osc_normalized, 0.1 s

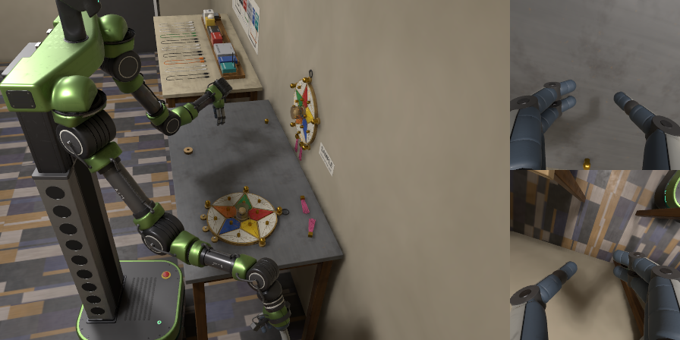R 619 -561 905, 0 0 -100, -58 82 0, 46, tips 0 -32 146, 12 31 146, -12 31 147. L 421 652 885, -1 0 -100, -34 94 0, 49, tips 0 33 145, 12 -33 147, -12 -32 146. Base. Camera 487 -1216 2110, 6 76 -64, 100 -4 4

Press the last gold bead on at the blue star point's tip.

[-0.004, -0.004, 0.000, 0.000, 0.000, 0.000, 0.27, 0.000, 0.000, 0.000, 0.000, 0.000, 0.000, 0.000, 0.000, 0.000, -0.004, -0.003, 0.004, 0.000, 0.000, 0.000, 0.22, 0.000, 0.000, 0.000, 0.000, 0.000, 0.000, 0.000, 0.000, 0.000, 0.015, 0.014, -0.003]
